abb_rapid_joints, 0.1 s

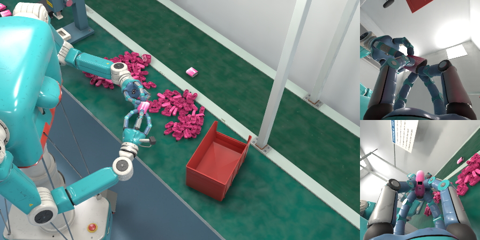R joints 14 3 -28 88 111 -45 103, 414 71 174, 21 95 24, -24 29 -93, 21, tips 0 -16 122, 17 0 123, 0 18 123, -18 0 122. L joints 0 28 -21 110 -54 32 11, 416 122 184, 50 -84 19, 85 45 -27, 5, tips 0 5 113, 22 0 123, 0 -14 120, -5 0 115. Torso joints 449. Camera 539 -938 1376, 1 64 -77, 100 2 3
T_ROB_R: MoveAbsJ [13.9,2.8,-27.6,87.9,110.8,-45.2,103.4], vmax, fine, tool0;
T_ROB_R: g_MoveTo 20.5;
T_ROB_R: Set_thumb [0.0,-16.2,122.1];
T_ROB_R: Set_index [16.5,0.0,122.7];
T_ROB_R: Set_middle [0.0,17.7,122.6];
T_ROB_R: Set_ring [-17.8,0.0,122.2];
T_ROB_L: MoveAbsJ [-0.1,28.5,-20.7,109.5,-53.7,32.2,10.7], vmax, fine, tool0;
T_ROB_L: g_MoveTo 5.5;
T_ROB_L: Set_thumb [0.0,4.8,113.1];
T_ROB_L: Set_index [21.7,0.0,123.1];
T_ROB_L: Set_middle [0.0,-14.1,119.6];
T_ROB_L: Set_ring [-5.5,0.0,114.9];
Set_torso [449.3];

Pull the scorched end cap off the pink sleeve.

T_ROB_R: MoveAbsJ [13.7,3.0,-27.3,87.9,111.2,-45.7,103.2], vmax, fine, tool0;
T_ROB_R: g_MoveTo 5.8;
T_ROB_R: Set_thumb [0.0,8.9,105.0];
T_ROB_R: Set_index [-20.5,2.0,90.7];
T_ROB_R: Set_middle [0.0,-20.3,89.6];
T_ROB_R: Set_ring [19.2,2.0,91.2];
T_ROB_L: MoveAbsJ [-0.2,28.7,-20.2,109.4,-53.4,32.3,10.8], vmax, fine, tool0;
T_ROB_L: g_MoveTo 0.0;
T_ROB_L: Set_thumb [0.0,11.3,117.1];
T_ROB_L: Set_index [1.7,0.0,110.6];
T_ROB_L: Set_middle [0.0,-3.6,112.1];
T_ROB_L: Set_ring [-4.4,0.0,113.9];
